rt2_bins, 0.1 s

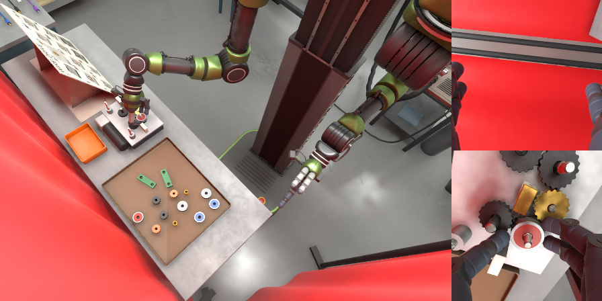R 436 -390 922, -2 0 -100, -91 -41 2, 35, tips 0 -27 145, 12 24 147, -12 25 146. L 359 215 1071, 100 0 7, 7 0 -100, 126, tips 0 75 145, 12 -74 147, -12 -74 147. Base. Camera 694 193 1857, -36 -24 -90, -67 74 7

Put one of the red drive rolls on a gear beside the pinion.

0 128 128 128 128 128 128 178 128 128 128 128 128 128 128 128 128 128 128 128 128 128 128 0 128 128 128 128 128 128 128 128 128 128 128 128
